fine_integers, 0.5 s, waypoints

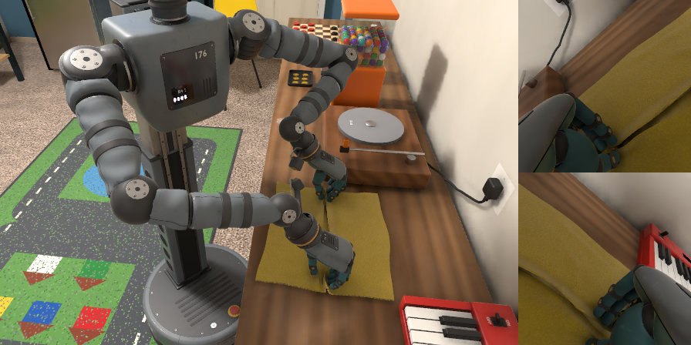R 503 90 17, 2 3 -100, 72 69 4, 23, tips 14 12 124, 21 51 125, 4 47 125, -12 47 122, -28 49 109. L 337 258 17, 3 2 -100, -73 -68 -3, 6, tips 15 -29 125, 22 -50 125, 4 -51 126, -12 -47 122, -28 -49 109. Camera 773 -328 697, -60 48 -65, 62 78 1
50259,8998,1691,12331,28782,559,2266,1406,1171,12420,2072,5130,12520,412,4743,12541,-1249,4700,12209,-2798,4950,10930,33666,25797,1737,-28542,12416,-286,639,1483,-2895,12501,2157,-4972,12534,402,-5095,12580,-1247,-4750,12196,-2767,-4910,10924

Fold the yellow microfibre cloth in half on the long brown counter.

50218,8826,1094,12355,28764,580,0,1922,6304,10715,1848,2896,11459,510,3591,11896,-1245,4716,12200,-2769,4957,10926,33549,25800,1325,-28533,12406,-234,0,2208,-7855,9774,1726,-2250,11041,496,-3783,11757,-1244,-4745,12188,-2750,-4977,10921
